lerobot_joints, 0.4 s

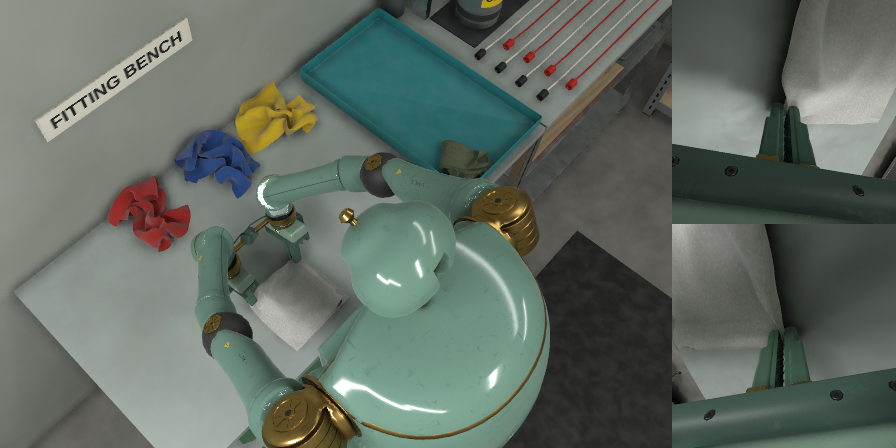R joints 68 7 -104 39 127 -85 -35, 481 -82 782, -35 9 -93, 94 1 -35, 4. L joints 61 -3 -80 30 106 -97 -27, 478 70 782, -35 -9 -93, -94 0 35, 3. Torso joints 394. Base. Camera -127 427 2330, 34 -36 -87, -73 -69 1
{"right_j1.pos": 67.7, "right_j2.pos": 7.0, "right_j3.pos": -104.0, "right_j4.pos": 39.4, "right_j5.pos": 127.5, "right_j6.pos": -85.3, "right_j7.pos": -35.4, "right_grip.pos": 4, "left_j1.pos": 60.9, "left_j2.pos": -3.4, "left_j3.pos": -80.3, "left_j4.pos": 30.1, "left_j5.pos": 106.4, "left_j6.pos": -97.3, "left_j7.pos": -26.9, "left_grip.pos": 3, "t1.pos": 394.2, "forward.pos": 0.0, "left.pos": 0.0, "turn_left.pos": 0.0}

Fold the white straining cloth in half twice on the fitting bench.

{"right_j1.pos": 67.9, "right_j2.pos": 7.1, "right_j3.pos": -104.0, "right_j4.pos": 40.2, "right_j5.pos": 127.2, "right_j6.pos": -85.1, "right_j7.pos": -34.6, "right_grip.pos": 5, "left_j1.pos": 60.9, "left_j2.pos": -3.0, "left_j3.pos": -80.3, "left_j4.pos": 30.7, "left_j5.pos": 106.3, "left_j6.pos": -97.3, "left_j7.pos": -26.7, "left_grip.pos": 5, "t1.pos": 394.2, "forward.pos": 0.1, "left.pos": 0.1, "turn_left.pos": 0.0}
